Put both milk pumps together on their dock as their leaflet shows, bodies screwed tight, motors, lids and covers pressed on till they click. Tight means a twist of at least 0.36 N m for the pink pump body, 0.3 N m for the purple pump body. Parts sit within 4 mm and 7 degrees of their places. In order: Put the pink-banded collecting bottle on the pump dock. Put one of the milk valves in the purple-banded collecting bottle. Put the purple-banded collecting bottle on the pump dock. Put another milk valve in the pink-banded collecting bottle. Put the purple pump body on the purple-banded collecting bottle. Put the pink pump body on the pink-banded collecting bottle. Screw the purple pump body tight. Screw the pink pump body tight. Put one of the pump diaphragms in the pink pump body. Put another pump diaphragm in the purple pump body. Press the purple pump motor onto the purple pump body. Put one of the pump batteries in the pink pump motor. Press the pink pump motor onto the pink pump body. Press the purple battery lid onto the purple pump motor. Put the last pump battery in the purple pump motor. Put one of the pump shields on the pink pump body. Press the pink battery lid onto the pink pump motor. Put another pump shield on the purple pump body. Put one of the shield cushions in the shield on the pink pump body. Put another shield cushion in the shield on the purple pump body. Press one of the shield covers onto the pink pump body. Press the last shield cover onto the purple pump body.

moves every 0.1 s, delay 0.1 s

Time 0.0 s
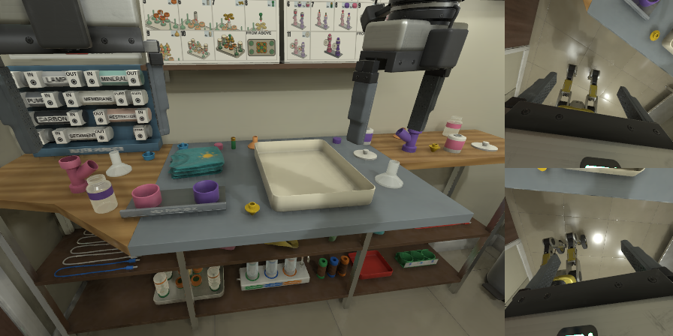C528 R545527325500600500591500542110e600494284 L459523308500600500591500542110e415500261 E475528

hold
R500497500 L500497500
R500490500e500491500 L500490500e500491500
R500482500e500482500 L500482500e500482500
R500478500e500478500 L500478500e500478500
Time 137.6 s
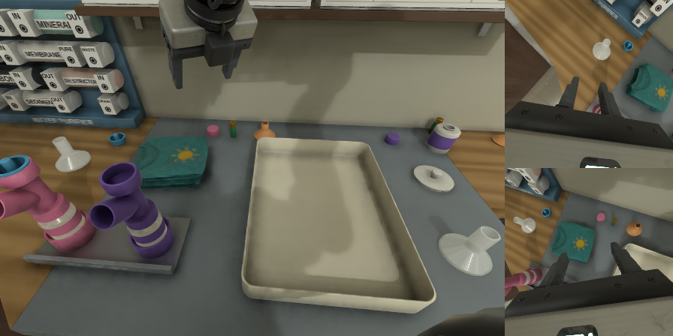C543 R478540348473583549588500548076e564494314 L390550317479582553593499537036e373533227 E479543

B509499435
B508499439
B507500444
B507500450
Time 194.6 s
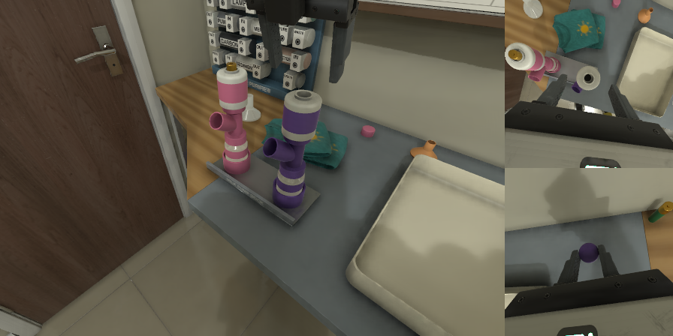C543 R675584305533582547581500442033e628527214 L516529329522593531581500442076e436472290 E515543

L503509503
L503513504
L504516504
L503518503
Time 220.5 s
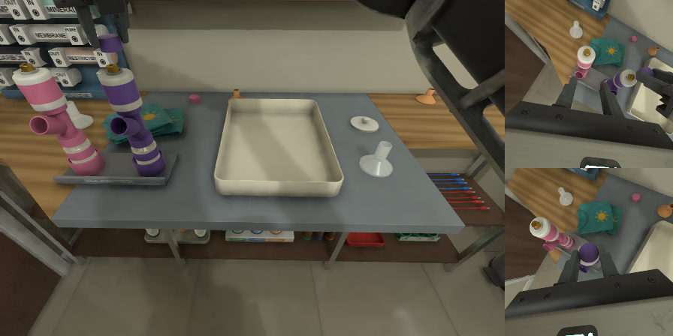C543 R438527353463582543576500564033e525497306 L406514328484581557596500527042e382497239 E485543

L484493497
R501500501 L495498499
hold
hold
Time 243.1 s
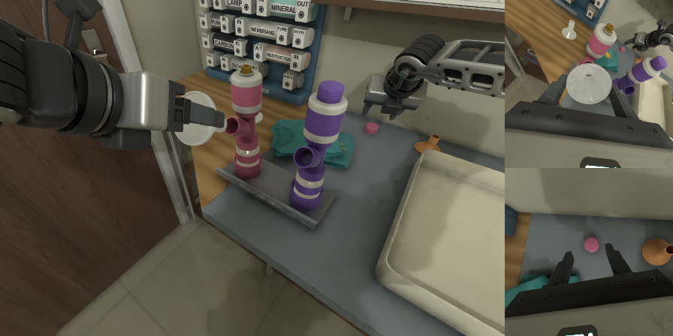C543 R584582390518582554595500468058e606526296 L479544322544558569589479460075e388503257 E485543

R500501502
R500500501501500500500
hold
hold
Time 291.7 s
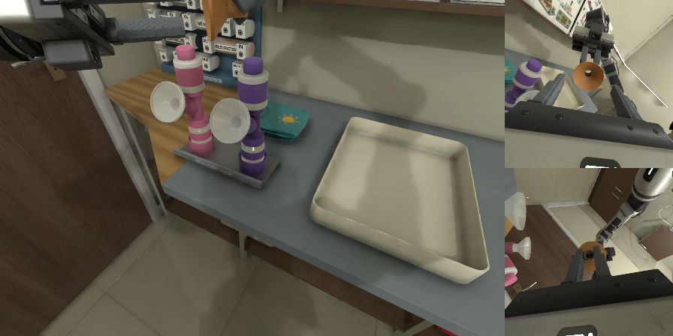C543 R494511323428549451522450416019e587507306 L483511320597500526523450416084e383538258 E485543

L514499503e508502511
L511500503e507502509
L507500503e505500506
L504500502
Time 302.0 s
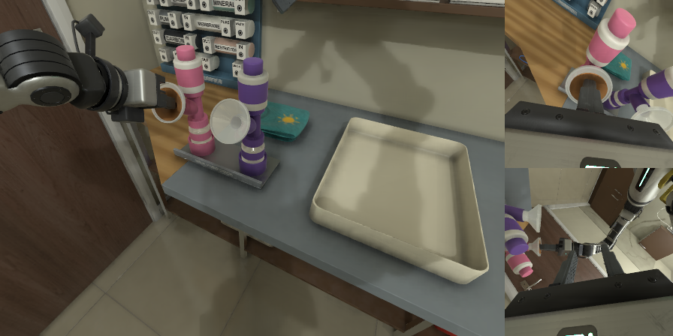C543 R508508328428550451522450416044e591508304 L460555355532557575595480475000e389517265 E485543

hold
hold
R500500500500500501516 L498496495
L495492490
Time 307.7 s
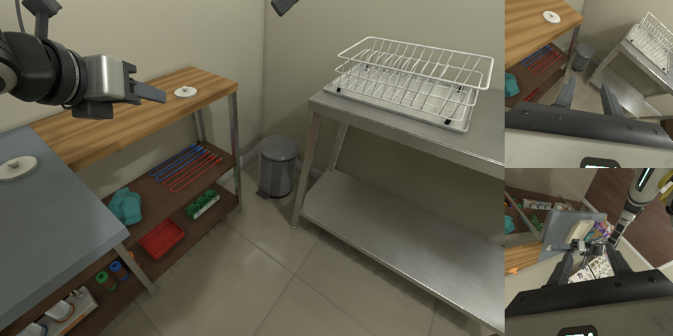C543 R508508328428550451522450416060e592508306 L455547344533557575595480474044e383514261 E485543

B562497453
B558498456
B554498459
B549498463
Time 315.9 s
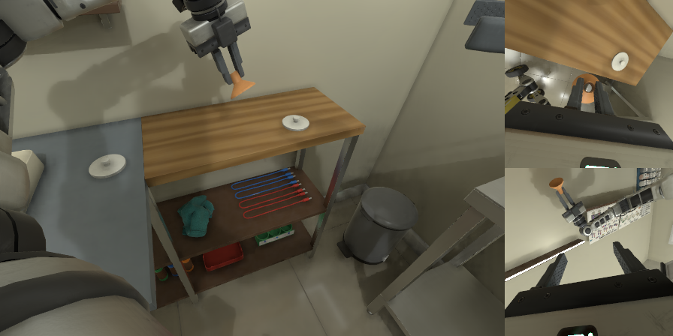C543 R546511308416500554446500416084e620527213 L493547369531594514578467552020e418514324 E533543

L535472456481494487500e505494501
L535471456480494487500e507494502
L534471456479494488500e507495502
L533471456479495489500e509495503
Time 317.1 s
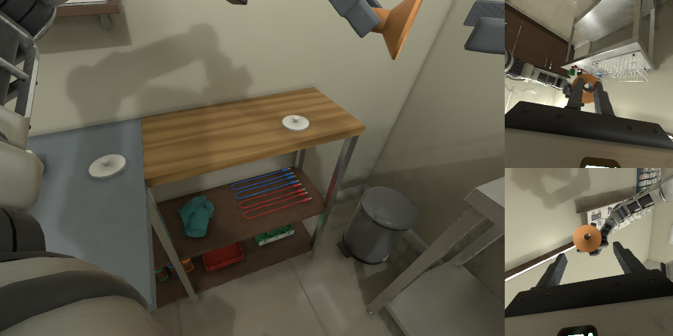C543 R546511308416500555445500416084e620527213 L532513317568558456555500584020e429509328 E533543

hold
hold
R497501502
R493501504
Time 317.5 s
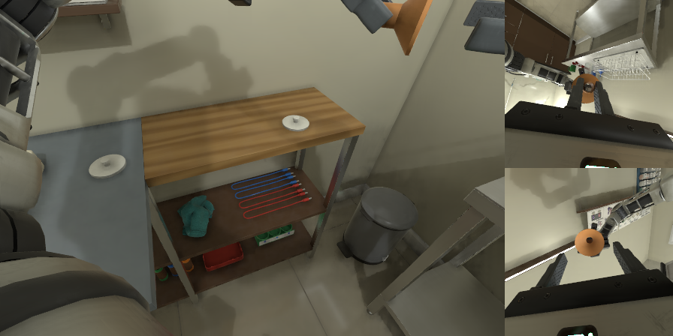C543 R546511308416500555445500416084e620527214 L532513316569558455555500584020e429509328 E533543

R489501506501499501500
R487500508
R488500508500500500500
R489500507
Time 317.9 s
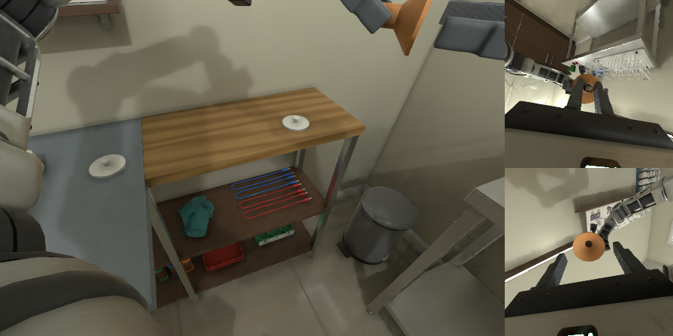C543 R540511311416499554446500416084e619527219 L532513316568558456555500584020e429509328 E533543

R492500505
R495500504
hold
R499500500
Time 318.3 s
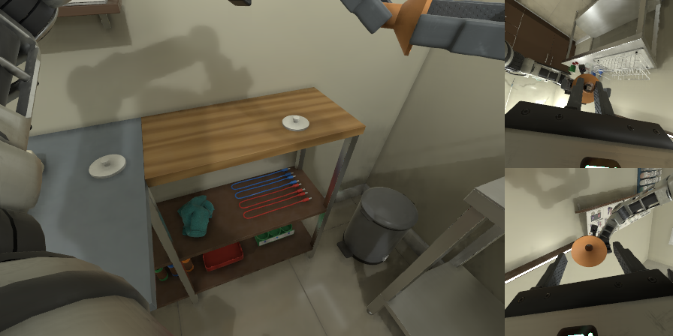C543 R538511313416499554446500416084e618526221 L532513316569558456555500584020e429509328 E533543

R500500500500500500460
R500500500500500500460
R500500500500500500460
R500500500500500500490
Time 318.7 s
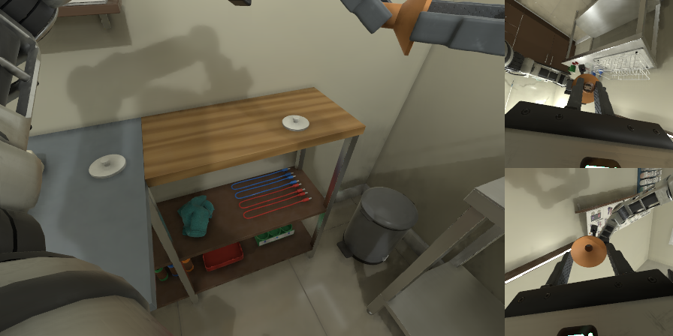C543 R538511313416499554446500416061e618526221 L532513316569558456554500584020e429509328 E533543

R500500500500500500490
R500500500500500500490
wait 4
L500500500500500500524
hold
hold
hold
L497500502
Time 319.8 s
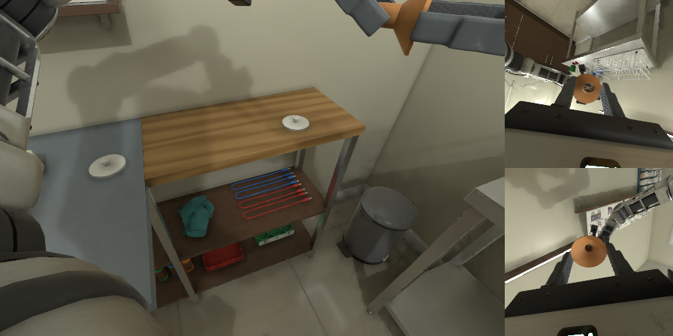C543 R538511313416499554446500416061e618526221 L532513316569558456554500584044e429509328 E533543

L490499507
R502500499 L482498514501501500500e489501496
R505500497 L476498521504501500500
R509500494 L479505527509502501500
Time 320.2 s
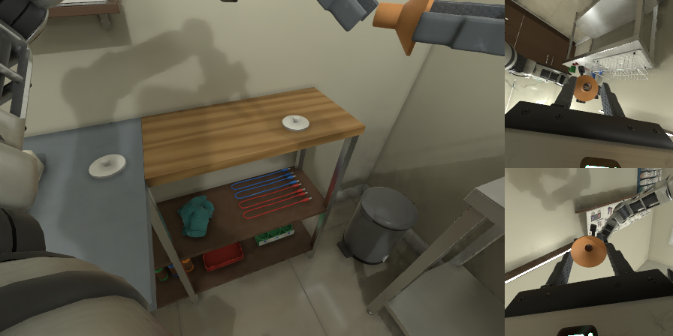C543 R539511312416500554446500416061e619527220 L525512322568559457555497583044e425510326 E533543

R511500492 L488517533516503501500
R512500493 L498528537523505502500
R510500494 L504535539527506504500
R506500496 L507539540528507505500
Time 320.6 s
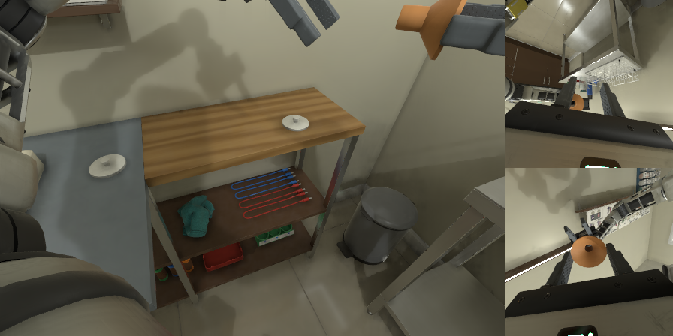C543 R544511309416499554446500416061e620528216 L523523338564572473561474574044e426511327 E533543

R502500498 L507540541528509506500e513500505
L506539541528509507500e512499504
L506538541527509508500
L506538541526510510500
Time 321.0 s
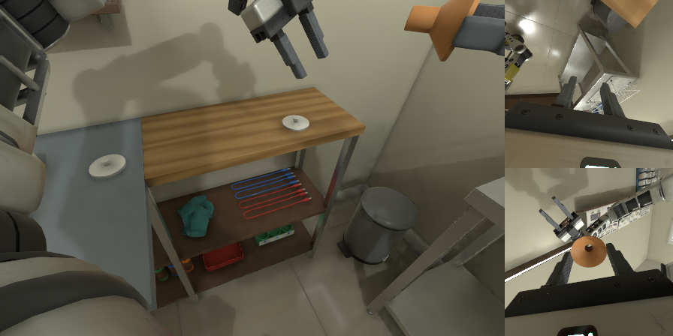C543 R544511309416499554446500416061e620528215 L525540356553585498574455549044e432512330 E533543

L506538540526511512500
L506538540525511513500
L506538541524511514500
L506538541523511516500e527503505
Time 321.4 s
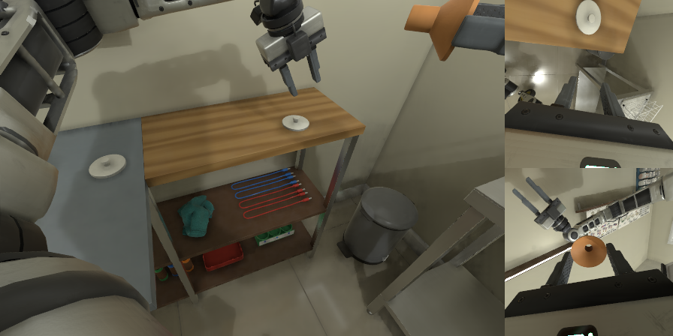C543 R544511309416500554446500416061e620528215 L528557374537590523589458518044e442514332 E533543

L506537540522511517500e530503504
L506535540521511518500e532507503
L505535539520511519500e535512503
L505531535517509517500e534511501
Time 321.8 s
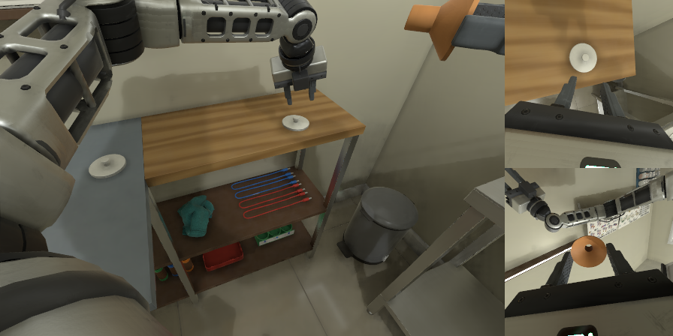C543 R544511309416500554446500416061e620528215 L530573392519587546598484491044e456517334 E533543

L504524527513507514500
L503514517508505509500
L501506507504502504500
hold
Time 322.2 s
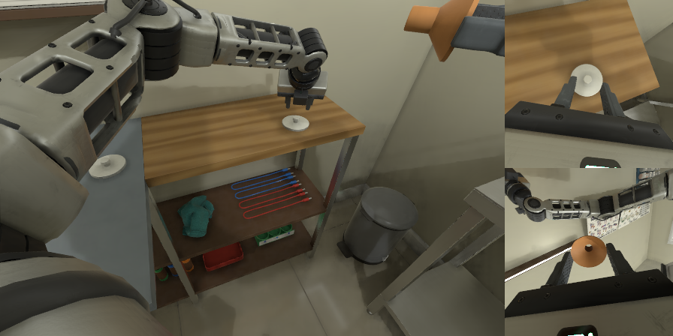C543 R544511309416499554446500416061e620528215 L531581400510582556598500482044e465521334 E533543

hold
hold
L501506505
L502513509
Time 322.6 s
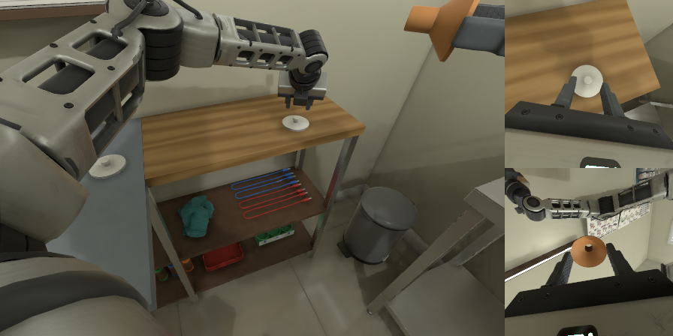C543 R544511309416499554446500416061e620528215 L531581401510582557598500483044e465522334 E533543

L503519509499499500500
L503520508
L502519505
L500516502
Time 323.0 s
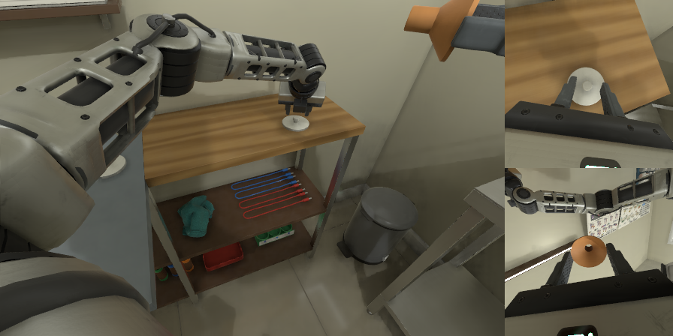C543 R544511309416500554446500416061e620528215 L532590404509582556599500484044e470528333 E533543

L500512501
L500508500501500500460
L500504500501500500460
L500502500500500500460
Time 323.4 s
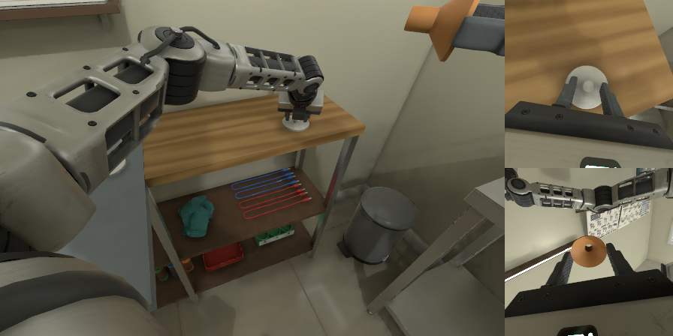C543 R544511309416499554446500416061e620528215 L532594405509582557599500484019e470530333 E533543

L500501500499500500481
hold
hold
L500500499
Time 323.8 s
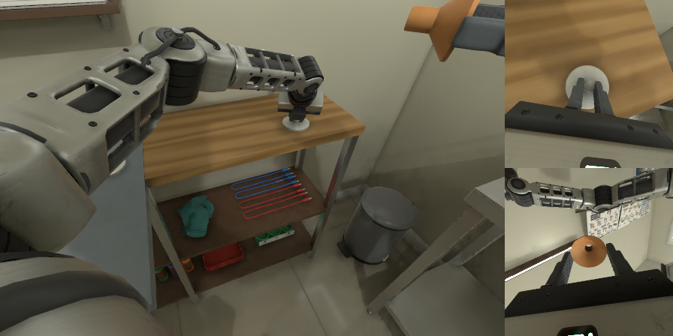C543 R544511309416499554446500416061e620528215 L532594405509582556599500484019e471530333 E533543

L500494498500500499500
L499487497
L498476492e492482502
L496467487
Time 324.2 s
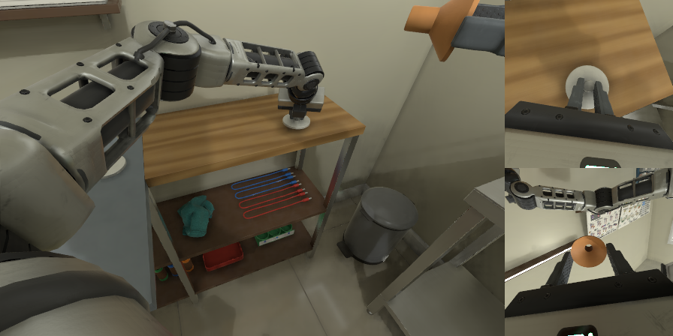C543 R544511309416499554446500416061e620528215 L532588403510582557599499484019e468526334 E533543

L490461484500503500500
L483459484499506501500
L475457488499509501500
L468457492499513500500e453480495
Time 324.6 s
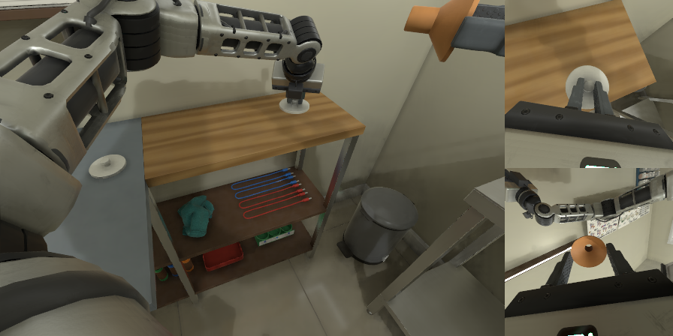C543 R544511309416499554446500416061e620528215 L525570396514582555597500475019e453515334 E533543

L464459494500515500500
L465461495500514500500
L471467497500512500500
L478476498500509500500
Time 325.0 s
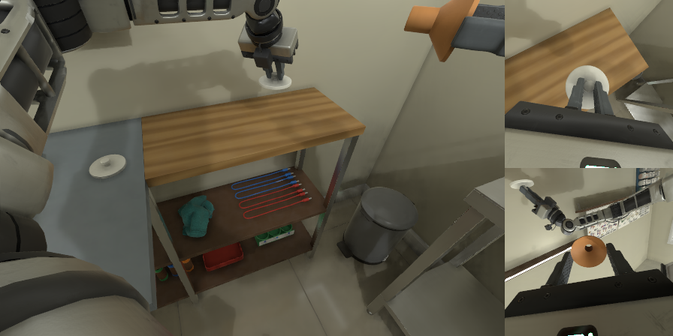C543 R544511309416499554446500416061e620528215 L511553394526582551590499456019e434511330 E533543

L488488499500505500500
hold
L500499501
hold
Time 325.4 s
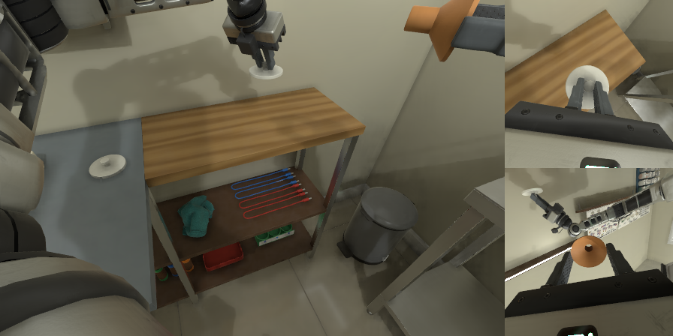C543 R544511309416499554446500416061e620528215 L507550394528582550588499452019e430511329 E533543

L500500500
B496500504
B489500510
B480500518
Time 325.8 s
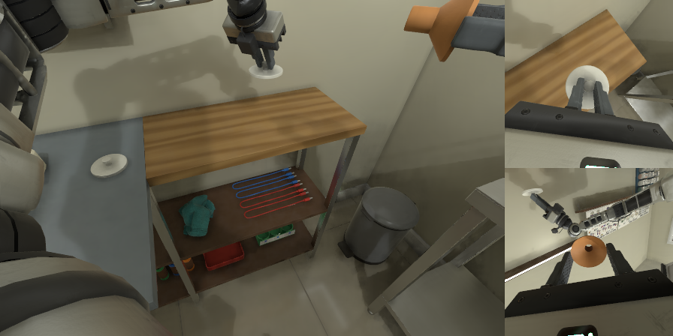C543 R544511309416499554446500416061e620528215 L507550393528582550588500452019e430511328 E533543

B473499525
B466499532
L499499500 B459499538
B453498544
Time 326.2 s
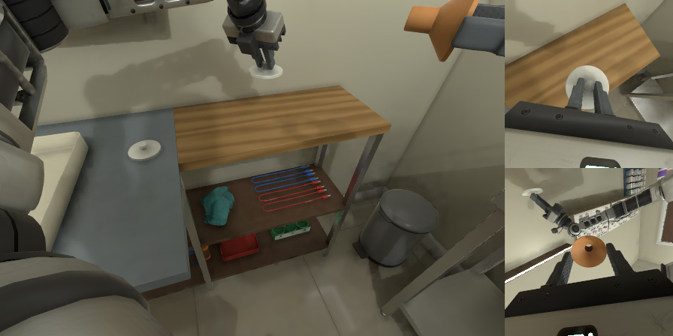C543 R544511309416499554446500416061e620528215 L507550394528582550588500452019e430511328 E533543

R498499499 L498499499 B448497549
B443497554
B439497558
B435497561
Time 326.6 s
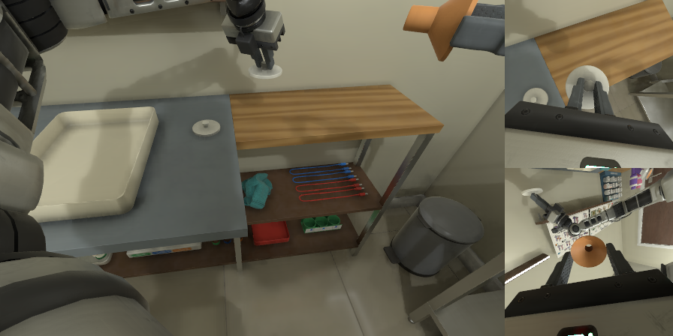C543 R544511309416500554446500416061e620528215 L507550394528582550588499452019e430511328 E533543

B433496563
B431496565
L500500500 B431495566
R500500500 B431495566
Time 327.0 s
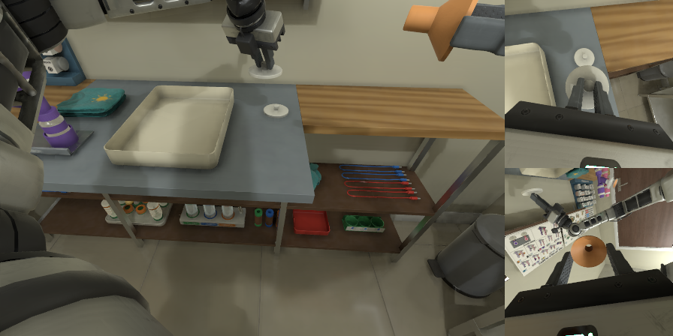C543 R544511309416500554446500416061e620528215 L507550394528582550588499452019e430511329 E533543

B431496565
B433497563
B436497560
B440496557
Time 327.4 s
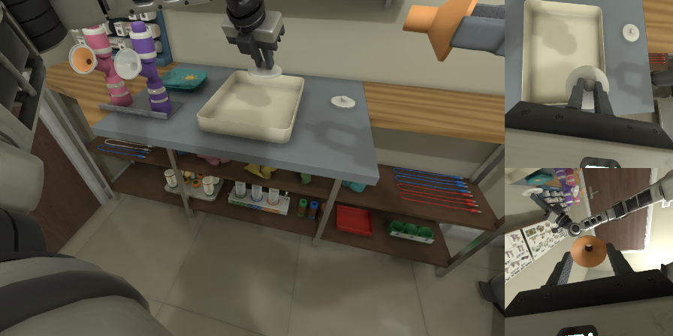C543 R544511309416500554446500416061e620528215 L507550394528582550588499452019e430511329 E533543

B444497553
B449498548
L501500500 B454498543
B461498537
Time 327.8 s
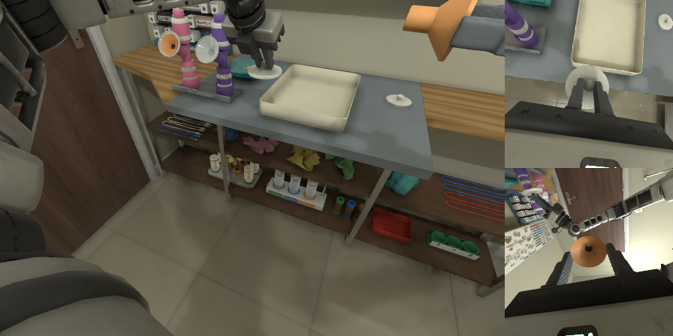C543 R544511309416500554446500416061e620528215 L507550394528582550588499452019e431511329 E533543

B468499531
B475500524
R501501501 L501501501 B482500517
R502501500 B490500509
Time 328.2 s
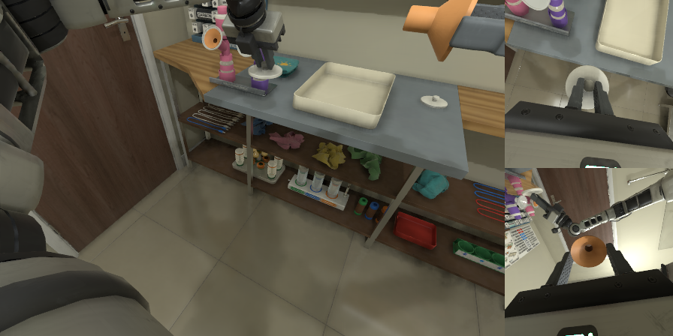C543 R544511309416500554446500416061e620528215 L507550394528582550588499452019e431511329 E533543

L502501500 B498500505
B507500509
R500500501 B516500521
B525501533
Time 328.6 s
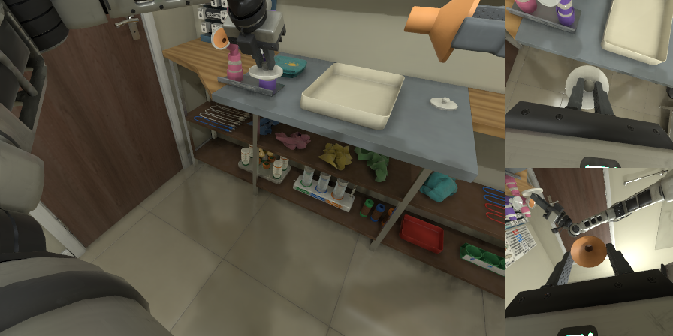C543 R544511309416499554446500416061e620528215 L508550394528582550588500452019e431511329 E533543

L499501502 B533502545
B540502554
R499500501 L499501501 B546502562
L499500500 B551503568
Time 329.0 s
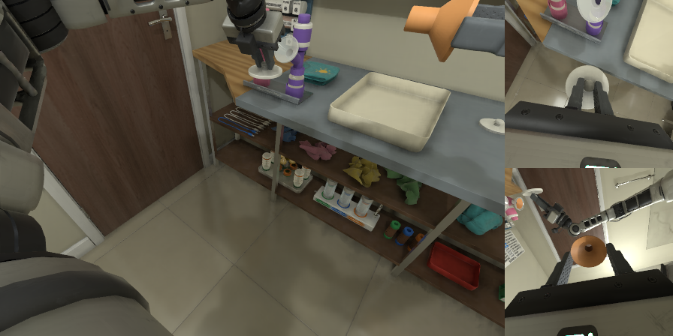C543 R544511309416499554446500416061e620528215 L507550394528582550588499452019e430511329 E533543

B554504573
R499501501 B556504575
B556504575
B554504573
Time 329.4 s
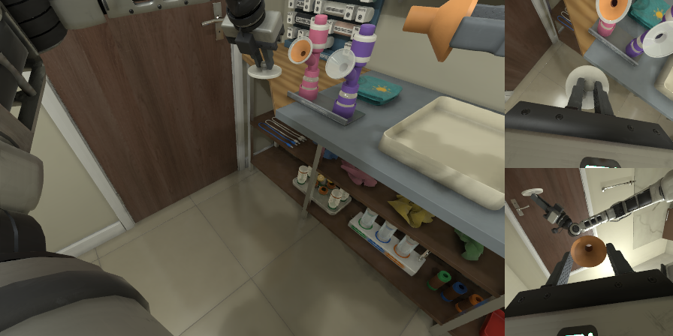C543 R544511309416499554446500416061e620528215 L507550394528582550588499452019e430511329 E533543

B551504569
L499500500 B546503563
B540502555
R500499499 B534501546
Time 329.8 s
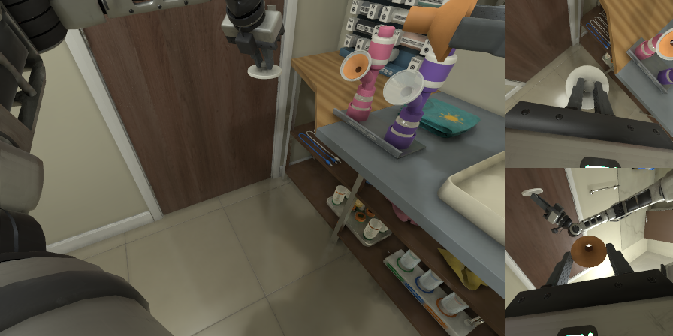C543 R544511309416500554446500416061e620528215 L507550394528582550588499452019e430511328 E533543

L501499499 B526501535
B517501523
B508500511
R501499498 L501499499
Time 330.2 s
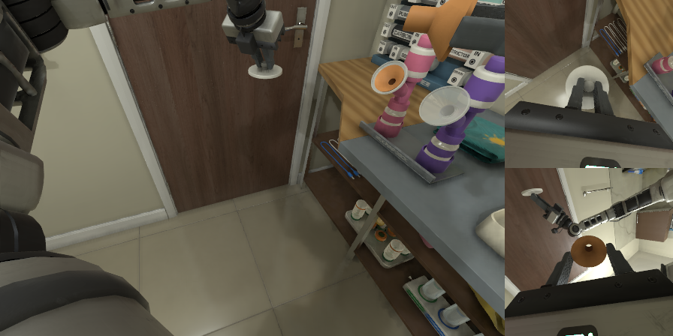C543 R544511309416500554446500416061e620528215 L507550394528582550588499452019e430511328 E533543

hold
hold
hold
hold
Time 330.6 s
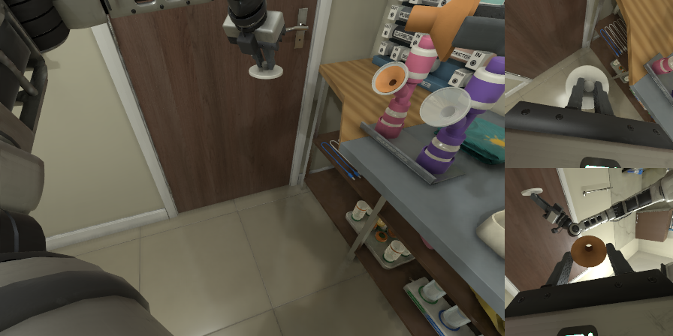C543 R544511309416499554446500416061e620528215 L508550394528582550588499452019e431511329 E533543

hold
E497500
E479500
E449500
E414500
E386500
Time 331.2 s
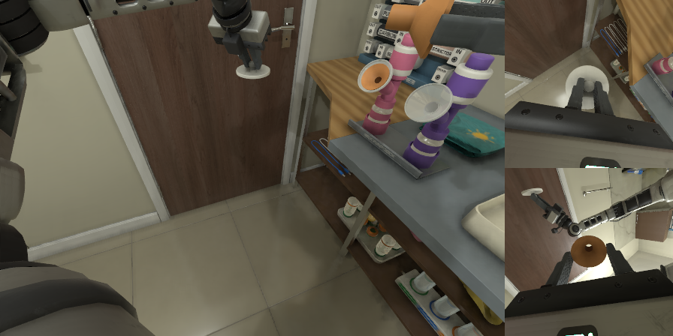C543 R534511314410500543457500410061e621528230 L487550393522582553593499463019e419511319 E526543

E370500
E368500
E381500
E407499
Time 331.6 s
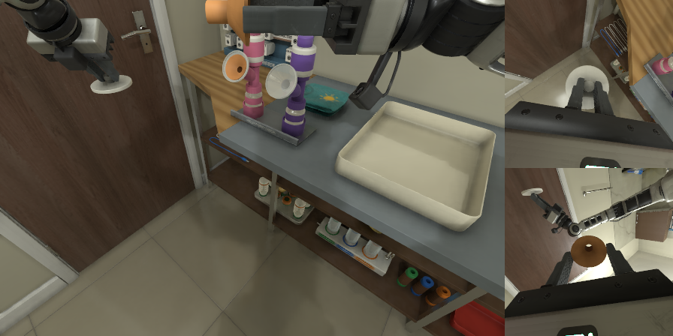C543 R484511319401499489511500401061e601528294 L402550362490582557598499518019e383511264 E494543

E443499
hold
hold
hold
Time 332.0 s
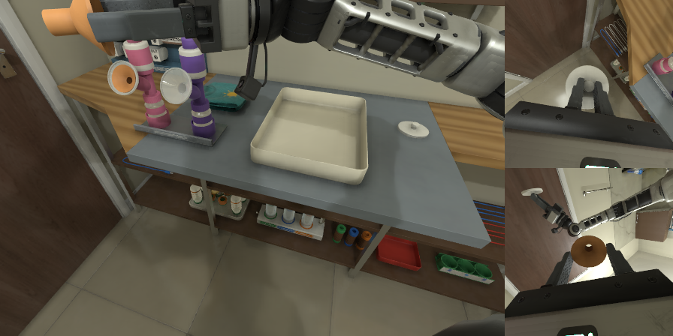C543 R461511312407499464536500407061e581528318 L371550333476582552591499542019e377511233 E479543

hold
hold
hold
R498503504506504498500
R496507509513508496500
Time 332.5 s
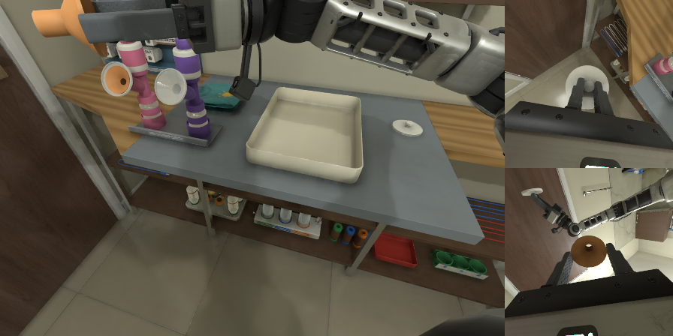C543 R460512313406502466534503406061e581527318 L370550333476582552590499543019e377511232 E479543

R494511513519510493500
R493513516523512491500
R493514518525513490500
R493514518526513488500
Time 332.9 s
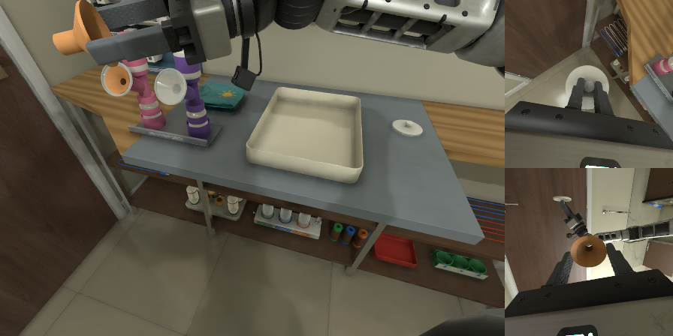C543 R457517320403521486520531407061e581513316 L370550333476582552590499543019e377511232 E479543

R493514518526511486500
R494514518526510485500
R495514519525509484500e471430466
R495513519524509482500e459430458
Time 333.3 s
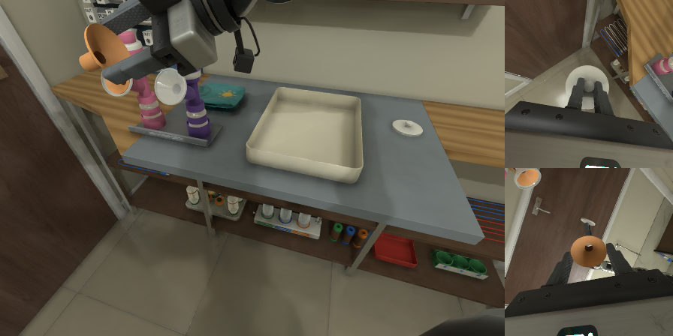C543 R454524327410542513517561423061e573486306 L370550333476582552590499543019e377511232 E479543

R496512520524508480500e450440453
R497512520523507479500e444452451
R497512519522506478500e443466455
R497512518521505477500e448481466
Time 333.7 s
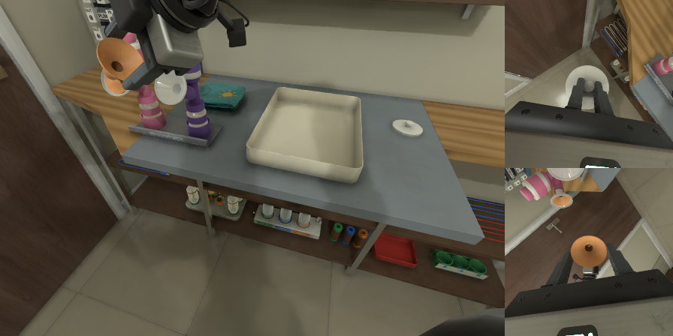C543 R453529336429558540533577446061e550465286 L370550333476582552590499543019e377511232 E479543

R497513517519504476500e459495484
R497513517517504475500e468505501
R497512517516503473500e473511513
R497511517515503472500e473516518
